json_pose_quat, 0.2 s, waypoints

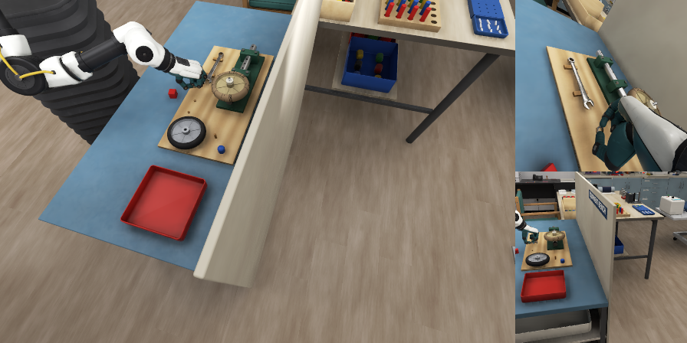R 432 -364 44, 0 0 -100, 99 10 0, 2, tips 17 34 106, 19 57 108, 6 45 62, -10 43 55, -22 42 51. Base. Camera 465 -1047 647, 12 44 -89, 96 -29 -2
{"arm": {"position": [0.432, -0.364, 0.044], "rotation": [0.003, 0.670, 0.743, -0.001], "gripper": 0.002, "thumb": [0.017, 0.034, 0.106], "index": [0.019, 0.057, 0.108], "middle": [0.006, 0.045, 0.062], "ring": [-0.010, 0.043, 0.055], "little": [-0.022, 0.042, 0.051]}, "base": [0.000, 0.000, 0.000]}

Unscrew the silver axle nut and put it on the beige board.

{"arm": {"position": [0.430, -0.362, 0.019], "rotation": [0.002, 0.666, 0.746, 0.001], "gripper": 0.000, "thumb": [0.018, 0.039, 0.104], "index": [0.019, 0.052, 0.105], "ring": [-0.010, 0.043, 0.056], "little": [-0.021, 0.042, 0.051]}}
